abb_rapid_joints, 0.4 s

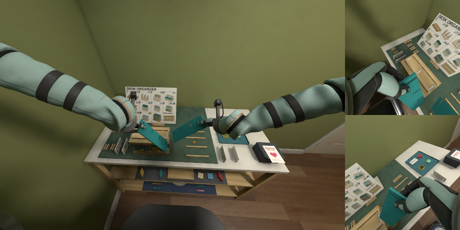R joints 107 62 -119 130 50 -56 -142, 453 -113 1148, 42 74 -52, 51 -67 -55, 1, tips 13 32 104, 17 45 105, 3 45 105. L joints 122 60 -121 136 90 -67 -140, 395 142 1170, 44 -54 -72, -13 -83 54, 1, tips 12 -32 104, 17 -46 105, 3 -46 104. Torso joints 406. Base. Camera 81 3 1544, 73 3 -68, 4 -100 0
T_ROB_R: MoveAbsJ [107.3,61.6,-118.8,130.4,50.3,-55.6,-142.0], vmax, fine, tool0;
T_ROB_R: g_MoveTo 1.0;
T_ROB_R: Set_thumb [12.7,31.7,104.3];
T_ROB_R: Set_index [17.4,45.2,105.5];
T_ROB_R: Set_middle [3.0,45.3,105.2];
T_ROB_L: MoveAbsJ [122.3,60.4,-121.1,136.0,90.1,-66.7,-140.5], vmax, fine, tool0;
T_ROB_L: g_MoveTo 0.8;
T_ROB_L: Set_thumb [12.3,-32.4,104.1];
T_ROB_L: Set_index [17.3,-45.8,105.2];
T_ROB_L: Set_middle [2.9,-45.8,104.5];
Set_torso [406.0];
Set_base [0.0,0.0,0.0];

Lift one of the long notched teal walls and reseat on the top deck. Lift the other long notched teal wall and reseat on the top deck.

T_ROB_R: MoveAbsJ [101.0,60.8,-115.9,127.6,37.5,-54.2,-140.3], vmax, fine, tool0;
T_ROB_R: g_MoveTo 0.0;
T_ROB_R: Set_thumb [14.0,45.7,99.3];
T_ROB_R: Set_index [16.6,37.5,102.0];
T_ROB_R: Set_middle [3.4,39.8,102.7];
T_ROB_L: MoveAbsJ [121.7,61.2,-121.0,135.7,88.6,-66.1,-141.2], vmax, fine, tool0;
T_ROB_L: g_MoveTo 0.0;
T_ROB_L: Set_thumb [12.8,-47.3,98.1];
T_ROB_L: Set_index [17.1,-36.9,102.1];
T_ROB_L: Set_middle [3.7,-40.6,102.2];
Set_base [-0.2,0.2,0.0];
